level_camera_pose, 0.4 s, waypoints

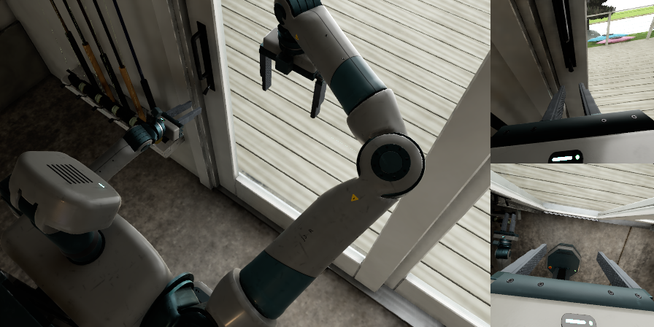R 75 791 658, 0 100 0, 78 0 -62, 128. L -233 1198 961, 58 34 74, 78 0 -62, 35. Camera 2007, -3 85 52, 100 4 0
R519698415500600500578500438128 L442800490558534574578500438035

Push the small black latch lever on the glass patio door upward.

R519698414500600500578500438128 L451801501558534574578500438000
